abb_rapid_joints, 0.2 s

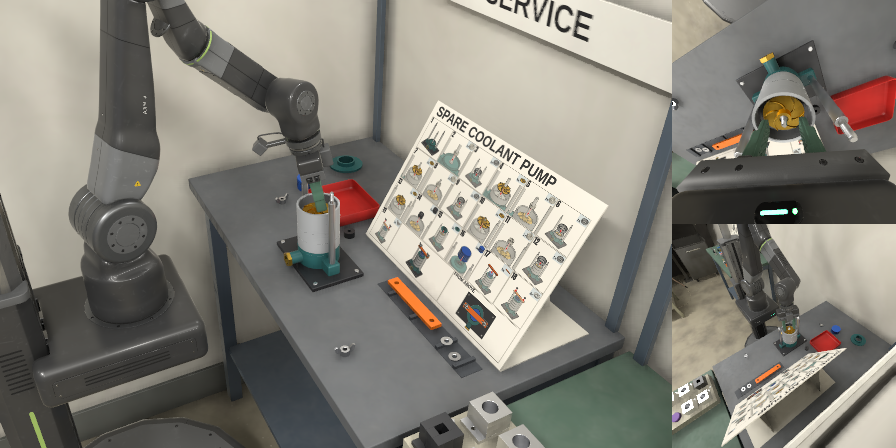R joints -13 22 110 -10 38 41, 466 2 157, 20 -7 -98, 34 94 0, 42. Torso joints 466. Base. Camera -43 -1059 873, 38 74 -55, 89 -46 0
MoveAbsJ [-13.0,21.7,110.1,-10.4,38.4,40.7], vmax, fine, tool0;
g_MoveTo 41.9;
Set_torso [465.8];
Set_base [0.0,0.0,0.0];

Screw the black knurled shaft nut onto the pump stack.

MoveAbsJ [-12.3,19.3,105.3,-6.5,45.0,26.6], vmax, fine, tool0;
Set_base [-0.1,0.0,0.0];
